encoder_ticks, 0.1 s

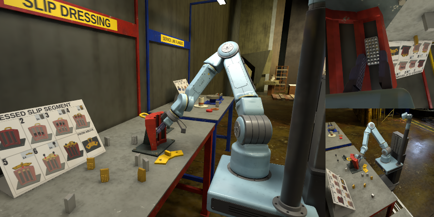R joints 68 40 65 139 36 -16 -74, 489 -41 113, 60 29 -75, -44 90 0, 25. Torso joints 479. Base. Camera 66 818 440, 41 -88 -22, -91 -42 0
2818,2505,2790,3632,2455,1860,1201,25,479,0,0,2048

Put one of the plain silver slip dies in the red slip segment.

2802,2573,2775,3640,2461,1792,1193,0,480,0,0,2048
